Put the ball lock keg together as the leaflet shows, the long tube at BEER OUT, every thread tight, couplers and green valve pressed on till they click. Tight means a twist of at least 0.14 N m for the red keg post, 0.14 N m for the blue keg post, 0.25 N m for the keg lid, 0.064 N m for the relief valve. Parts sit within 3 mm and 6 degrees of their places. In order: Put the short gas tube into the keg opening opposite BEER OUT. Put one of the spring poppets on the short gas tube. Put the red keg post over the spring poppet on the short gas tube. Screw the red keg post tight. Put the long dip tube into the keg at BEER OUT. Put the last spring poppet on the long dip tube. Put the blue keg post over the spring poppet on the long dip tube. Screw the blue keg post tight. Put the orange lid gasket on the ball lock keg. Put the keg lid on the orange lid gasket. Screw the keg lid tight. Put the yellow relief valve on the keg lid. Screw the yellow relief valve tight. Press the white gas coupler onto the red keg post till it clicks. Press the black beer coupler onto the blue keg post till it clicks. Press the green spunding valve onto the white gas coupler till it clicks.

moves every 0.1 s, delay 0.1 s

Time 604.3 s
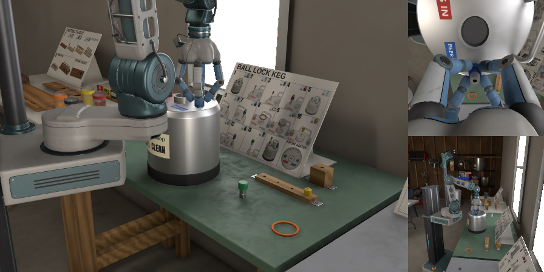C519 R496576544500600500600500492024t500477656i521500656m500521656r475500657e459486487

R500500500500443500500m500500501
R500500500500443500500m500501501
R500500500500442500500t500499501i504500501m500505501
R500500500500442500500
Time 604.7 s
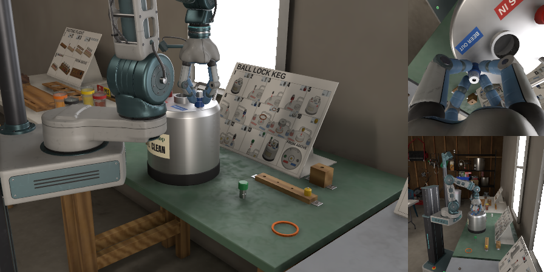C519 R495576544500600500564500577024t500477656i521500656m500520657r475500657e461485486

R500500500500443500500t500499500
R500500500500443500500i502500500
R500500500500443500500
R500500500500443500500
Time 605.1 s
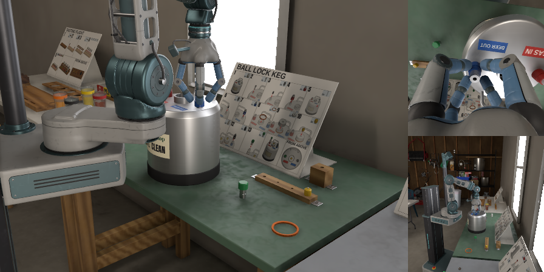C519 R495576544500600500484500599030t500476656i524500657m500524657r475500657e461485486

R500500500500443499500t500499501m500501500r499500500
R500500500500442499500i501500500
R500500500500442500500t500499501
R500500500500443500500t500499500
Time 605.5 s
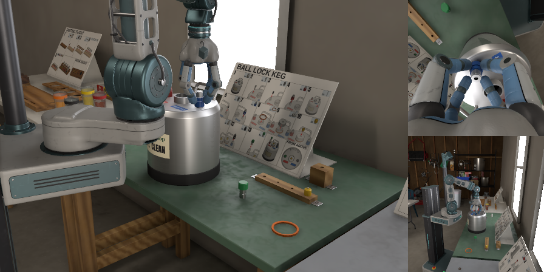C519 R496576544500600500415500553031t500475657i525500657m500525657r474500657e462485485

R500500500500443500500
R500500500500443500500
R500500500500443500500t500502500i499500500m500498500r502500500
R500500500500451500500t500504500i496500500m500496500r505500500
